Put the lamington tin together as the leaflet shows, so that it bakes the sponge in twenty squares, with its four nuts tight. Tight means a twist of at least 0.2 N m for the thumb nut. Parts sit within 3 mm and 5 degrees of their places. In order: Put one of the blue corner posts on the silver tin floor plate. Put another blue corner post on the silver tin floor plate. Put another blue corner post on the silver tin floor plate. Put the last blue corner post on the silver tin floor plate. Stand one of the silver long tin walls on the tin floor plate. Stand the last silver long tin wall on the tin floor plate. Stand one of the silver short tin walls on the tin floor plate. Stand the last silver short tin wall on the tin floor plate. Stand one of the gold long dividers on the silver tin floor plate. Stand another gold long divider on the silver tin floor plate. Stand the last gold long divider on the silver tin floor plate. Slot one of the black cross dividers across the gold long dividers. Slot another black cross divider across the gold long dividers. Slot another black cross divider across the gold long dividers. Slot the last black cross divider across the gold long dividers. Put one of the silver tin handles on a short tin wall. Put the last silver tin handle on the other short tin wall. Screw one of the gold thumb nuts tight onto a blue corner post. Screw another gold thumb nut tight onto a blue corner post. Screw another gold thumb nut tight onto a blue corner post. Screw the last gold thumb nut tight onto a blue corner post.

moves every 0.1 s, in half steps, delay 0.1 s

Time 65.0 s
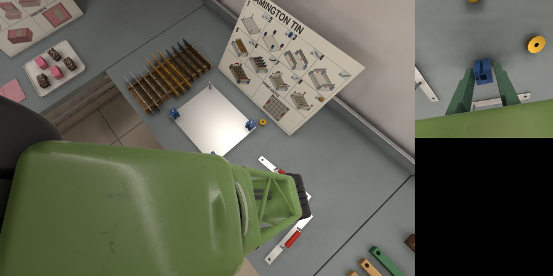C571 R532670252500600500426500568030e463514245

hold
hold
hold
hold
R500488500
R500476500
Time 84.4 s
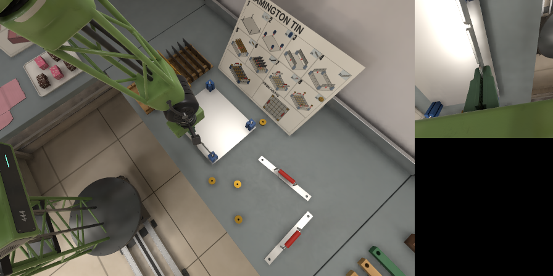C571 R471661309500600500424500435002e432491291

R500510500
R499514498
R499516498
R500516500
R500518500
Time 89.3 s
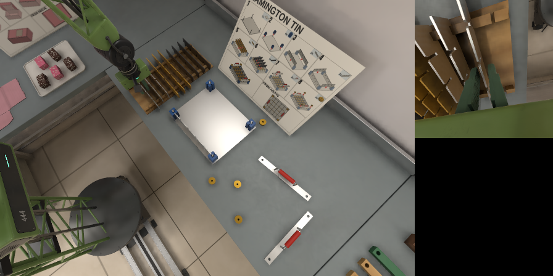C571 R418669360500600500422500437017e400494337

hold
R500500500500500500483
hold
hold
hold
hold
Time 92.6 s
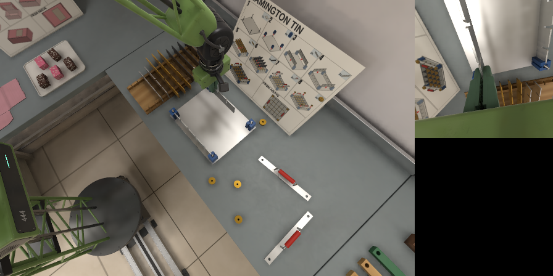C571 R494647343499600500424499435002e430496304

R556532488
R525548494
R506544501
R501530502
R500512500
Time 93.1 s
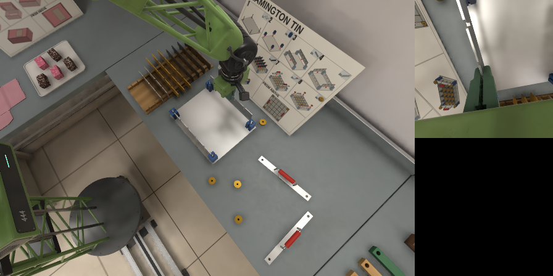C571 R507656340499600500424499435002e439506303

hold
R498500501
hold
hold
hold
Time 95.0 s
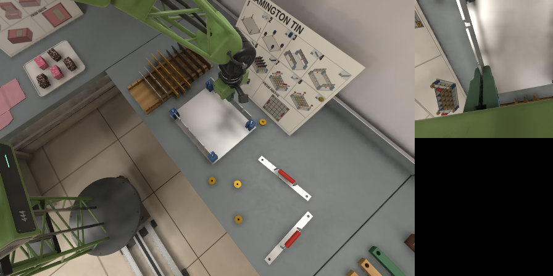C571 R507658340500600500424500436002e440508304

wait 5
R500502500
hold
R500504500
R500504500
R500504500
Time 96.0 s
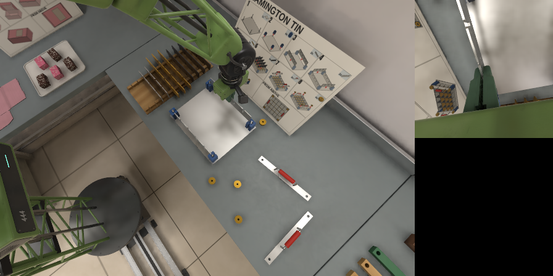C571 R507659340500600500424500436002e441508304

R500504500
hold
hold
hold
R500504500
R500510500
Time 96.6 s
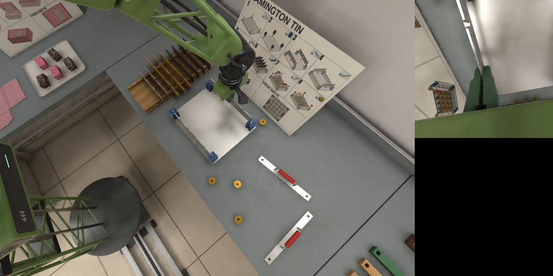C571 R507660340500600500424500436002e441509304

R498516501
R500518500
R500518500
R500520500
R500520500
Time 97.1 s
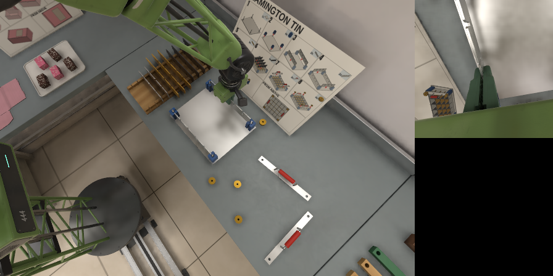C571 R507664340500600500424500436002e443512305

R499520498
R499516498
R500512500
R500508500
R500506500
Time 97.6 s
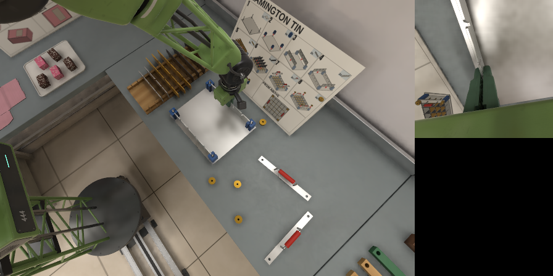C571 R507669340500600500424500435002e444515306

hold
hold
hold
R500500500500500500514
R500500500500500500511
hold
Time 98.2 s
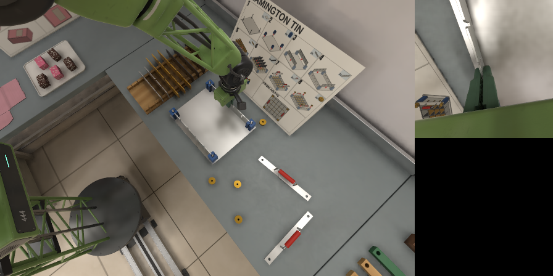C571 R507669340500600500424500435010e444515306

hold
hold
hold
R500490500
R500476500
R500458500
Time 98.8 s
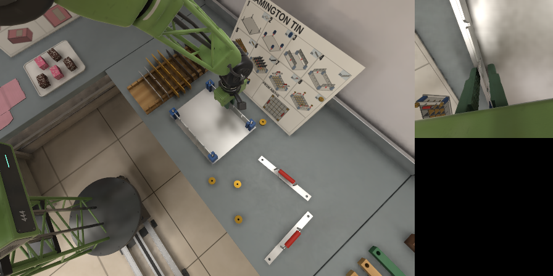C571 R507668340500600500424500435017e443513305

R496446500
R474444507
R450448515
R429470523
R417490526
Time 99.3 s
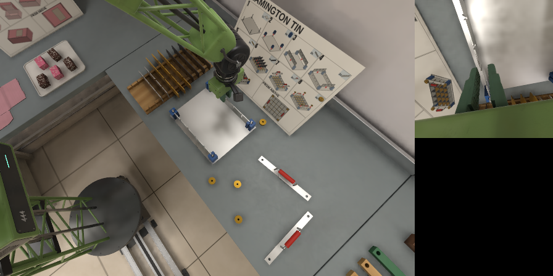C571 R501656342500600500424500435017e437504305

R408500527
R406500526
R407500528500502500500
R408500527
R407498525
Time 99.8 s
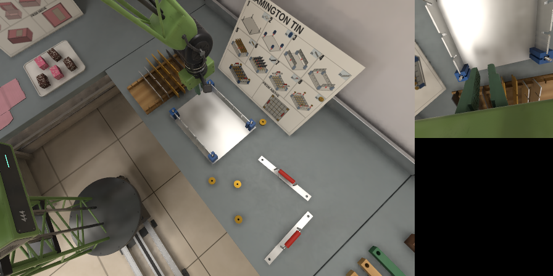C571 R478654349500600500423500436017e424495312

R408498527
R409498529
R408500527
R408500527
R407500528501502502500
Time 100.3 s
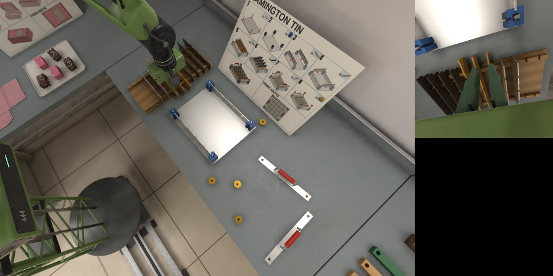C571 R450654357500600500423500436017e409488322

R407500528
R408504527
R421524524
R441544518
R469558510
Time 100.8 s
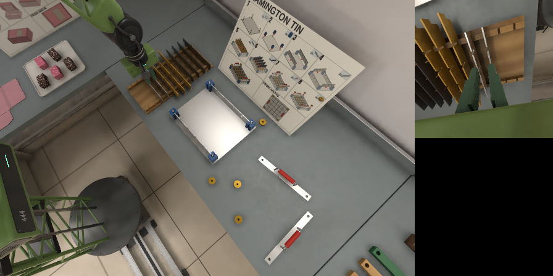C571 R427657364500600501422500437017e398488332

R489558502
R500546500
R503532501
R500514500
hold
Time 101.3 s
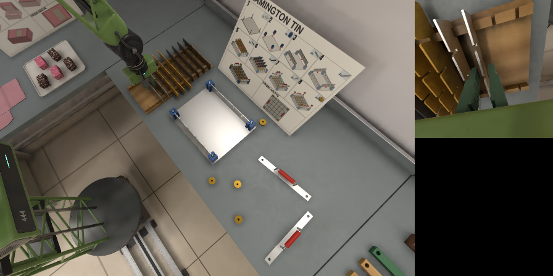C571 R425669364500600500422500437017e402496337

R500500500
hold
R500500500500500500483
hold
hold
hold
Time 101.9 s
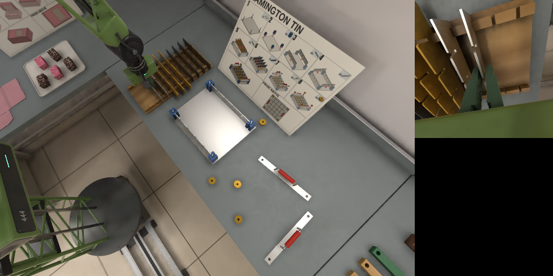C571 R425669364500600501422500437003e402496337

hold
hold
hold
hold
R500496500
R500492500
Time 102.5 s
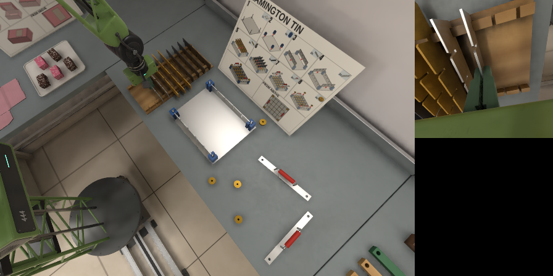C571 R425669364500600501422500437002e402496337

R499484498
R499478498
R500470500
R500466500
R500462500
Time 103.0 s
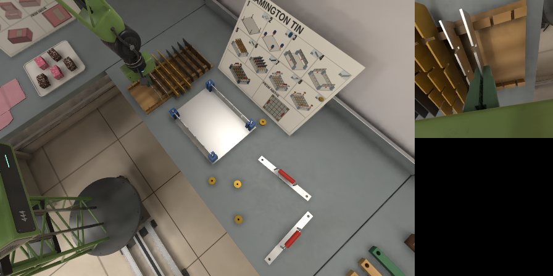C571 R425664364500600501422500437002e400492335

R500462500
R501464502
R501464502
R500464500500502500500
R502464499500506500500
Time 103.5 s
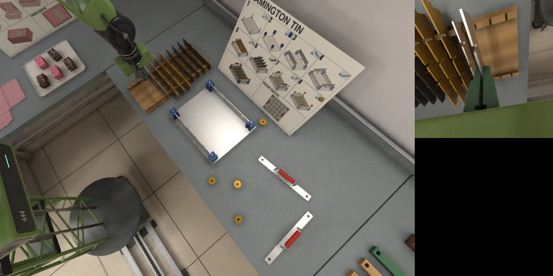C571 R425653365500600501422500437002e395484329

R508468495500518500500
R518474491498528501500
R527482490498532501500
R531490490500534500500
R533496489500534500500
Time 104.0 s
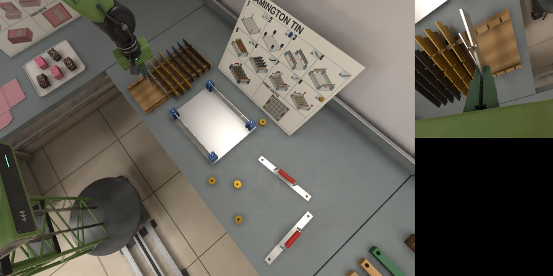C571 R430647362499600500409500458002e396480324

R534498486500534500500
R534500486500534500500
R534500486499534498500
R534500486499532498500
R534500486502532499500
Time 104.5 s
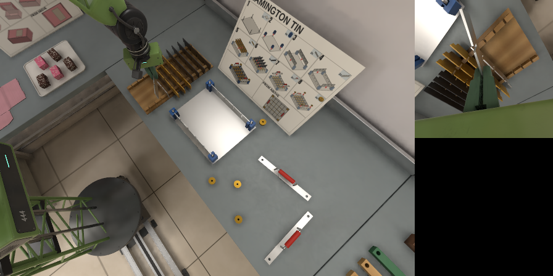C571 R439647359500600500401500488002e401481321

R535500488502534499500
R535500488500534500500
R534500486500534500500
R534500486500534500500
R535500488500534500500
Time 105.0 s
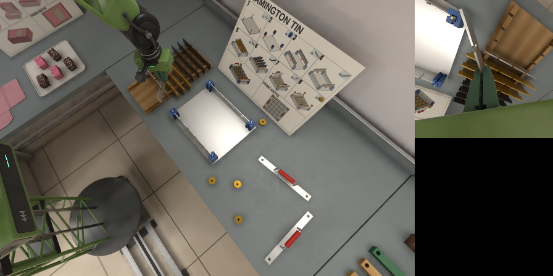C571 R447647355500600501401500516002e405482318

R535502488500532500500
R532500487500532500500
R532498487500534500500
R535498488500534500500
R535500488500534500500
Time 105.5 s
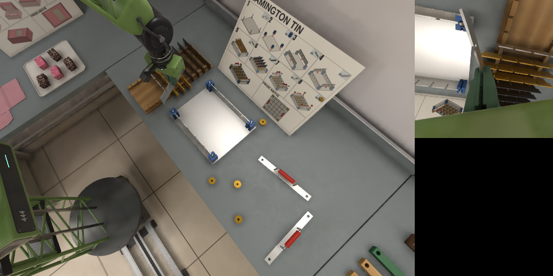C571 R456647352500600501411500546002e410484314

R534500486500534500500
R534500486499532498500
R535502488499532498500
R532506487500532500500
R529512486500522500500
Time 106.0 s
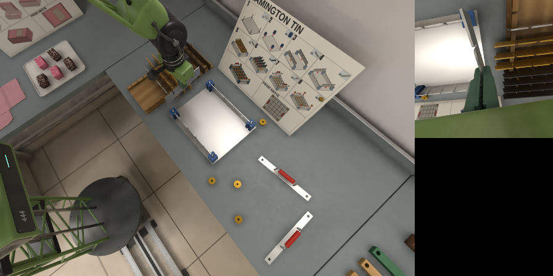C571 R466647348500600500432500573002e416487311

R526520488500510500500
R514528496
R504532500
R500530500
R500526500
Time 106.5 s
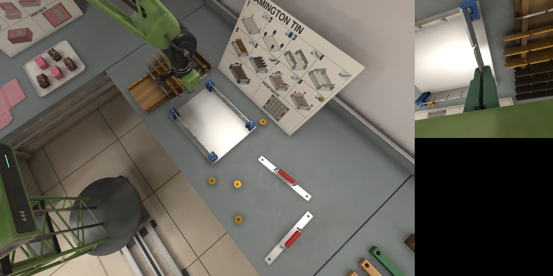C571 R470654347500600500435500576002e421492312

R500518500
R500510500
hold
R500502500
hold
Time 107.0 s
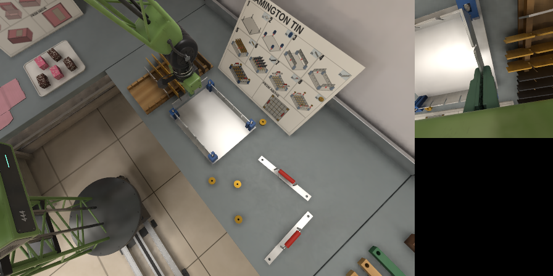C571 R470657347500600500435500576002e423494313

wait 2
R500502500500502500500
R500504500
R500504500
R500504500
hold
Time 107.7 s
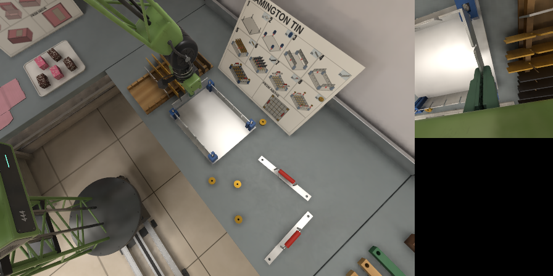C571 R470658347500600500435500576002e423494313

hold
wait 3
R500502500
hold
R501504502
hold
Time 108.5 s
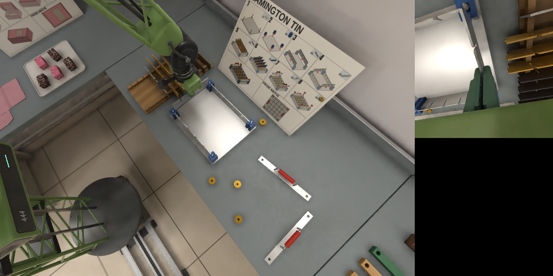C571 R470659347500600500435500576002e423495313

R500504500
R500504500
hold
hold
hold
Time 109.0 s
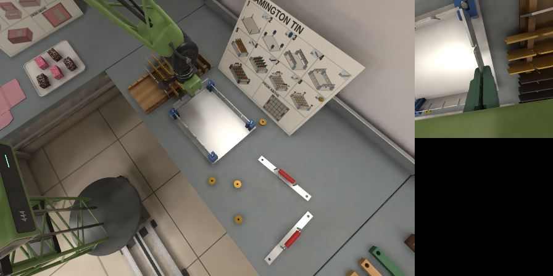C571 R470660347500600500435500576002e424496314

R500504500
R500510500
R499516498
R499518498
R500520500
R500520500
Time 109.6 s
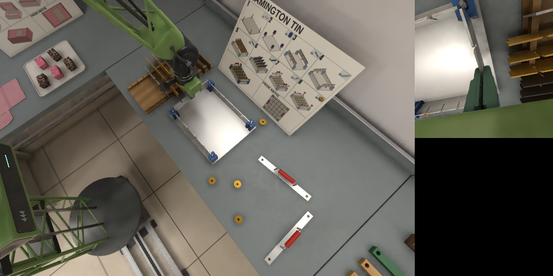C571 R470663347500600500435500576002e425498314

R500520500
R500518500
R500516500
R500512500
R500508500
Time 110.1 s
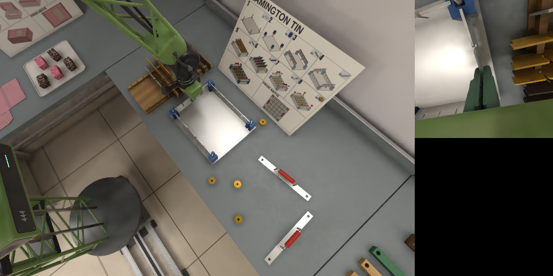C571 R470668347500600500435500576002e427502316

R500506500
hold
hold
hold
R500500500500500500514
R500500500500500500511
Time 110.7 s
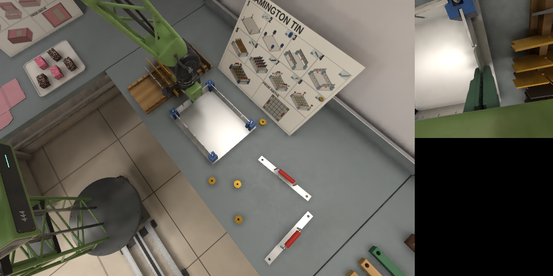C571 R470669347500600500435500576002e428502316

hold
hold
hold
hold
R500496500
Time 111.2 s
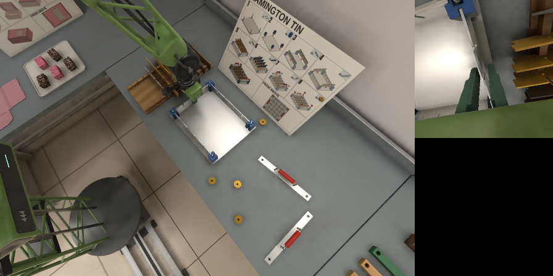C571 R470669347500600500435500576017e428502316

R500492500
R500484500
R500478500
R500470500
R500466500
